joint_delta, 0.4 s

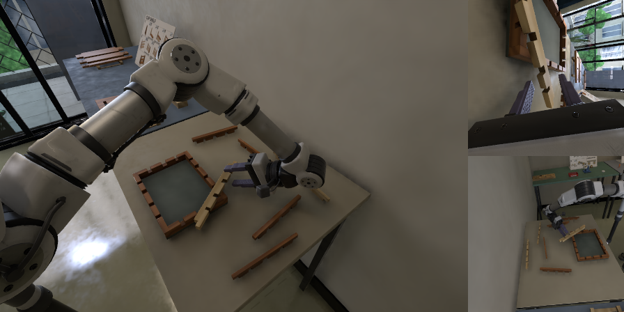R joints -23 108 132 93 75 114 95, 665 77 57, -44 79 -43, -20 37 90, 46. Torso joints 608. Base. Camera 391 -282 542, 46 59 -67, 78 -62 -1

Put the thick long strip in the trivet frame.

R495500501507502496497500
